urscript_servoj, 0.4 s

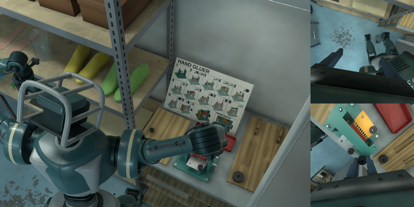R joints 13 134 -59 121 -59 40 128, 208 -526 163, 0 0 -100, 63 -78 0, 23. L joints 131 60 -75 128 -39 113 -118, 229 221 432, 0 0 -100, -34 -94 0, 110. Torso joints 378. Base. Camera -504 -402 1421, 61 11 -79, 14 -99 -2
servoj([0.2182, 2.3401, -1.0253, 2.1071, -1.0259, 0.6983, 2.2338]) # right
rq_move(201) # right
servoj([2.2779, 1.0429, -1.3050, 2.2272, -0.6864, 1.9701, -2.0617]) # left
rq_move(0) # left
set_torso([0.378])
set_base([0.000, 0.000, 0.0000])

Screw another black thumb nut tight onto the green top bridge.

servoj([0.2200, 2.3414, -1.0276, 2.1084, -1.0259, 0.6970, 2.2264]) # right
rq_move(169) # right
